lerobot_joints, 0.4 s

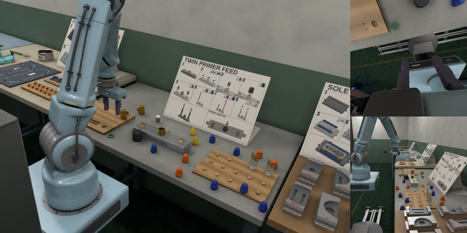R joints 22 16 54 136 -33 43 38, 349 139 169, -1 0 -100, 0 -100 0, 45. Torso joints 505. Base. Camera -341 -562 662, 76 45 -47, 54 -84 7
{"j1.pos": 21.6, "j2.pos": 16.0, "j3.pos": 54.2, "j4.pos": 136.1, "j5.pos": -32.8, "j6.pos": 42.6, "j7.pos": 38.4, "grip.pos": 63, "t1.pos": 505.1, "forward.pos": 0.0, "left.pos": 0.0, "turn_left.pos": 0.0}

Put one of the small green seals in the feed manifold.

{"j1.pos": 7.6, "j2.pos": 25.8, "j3.pos": 44.7, "j4.pos": 131.3, "j5.pos": -42.9, "j6.pos": 39.8, "j7.pos": 51.7, "grip.pos": 58, "t1.pos": 505.1, "forward.pos": 0.0, "left.pos": 0.0, "turn_left.pos": 0.0}
